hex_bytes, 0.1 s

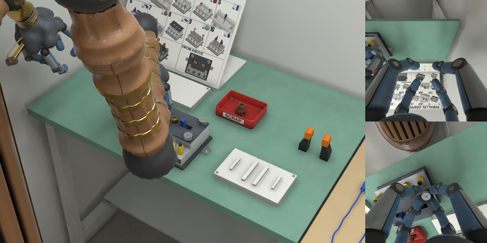R -98 1023 1195, 0 100 0, 21 0 98, 30, tips 0 -25 179, 25 0 179, 0 25 178, -25 0 179. L -333 881 1280, 26 88 39, -94 33 -12, 50, tips 0 35 179, 35 0 179, 0 -35 179, -34 0 179. Base. Camera 1102, 0 66 75, 100 0 0

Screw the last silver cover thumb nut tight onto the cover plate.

800800800800800800DB38008208037EA8008078007DE7FF81B802803800800800800800800BFA800800800800800800800800800800800800800800800
